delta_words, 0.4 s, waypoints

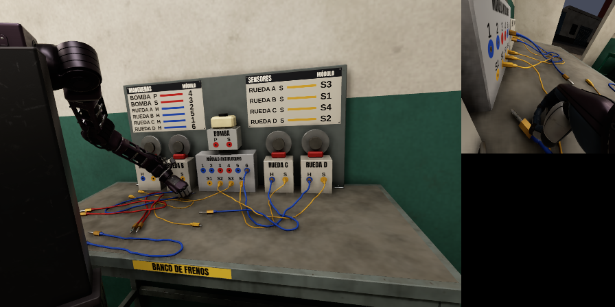R -211 416 1048, 30 90 32, 73 0 -69, 0, tips 15 32 90, 17 39 91, 6 38 53, -9 36 47, -18 35 43. Base. Camera 423, -2 22 97, 100 7 0

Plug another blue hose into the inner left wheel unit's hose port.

R left 1 up 11 near 1 tipaway 0 open 8t500490501i498517501m500499507r500499508l501498507 B500500500
